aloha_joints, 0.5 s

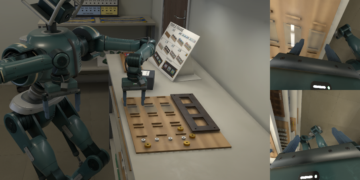R joints 116 72 -98 131 -73 98 -95, 320 -273 939, 0 0 -100, -44 -90 0, 110. L joints 86 35 -85 111 -92 94 25, 408 106 850, 0 0 -100, -77 -64 0, 72. Torso joints 280. Base. Camera 1120 -1107 1513, -46 80 -39, 86 51 3
[1.499, 0.610, -1.479, 1.936, -1.610, 1.642, 0.443, 0.66, 2.022, 1.262, -1.705, 2.291, -1.274, 1.704, -1.650, 1.00, 0.280, 0.000, 0.000, 0.000]

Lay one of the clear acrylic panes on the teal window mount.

[1.461, 0.618, -1.504, 1.941, -1.656, 1.609, 0.440, 0.66, 2.022, 1.263, -1.705, 2.292, -1.274, 1.704, -1.651, 1.00, 0.280, 0.000, 0.000, 0.000]
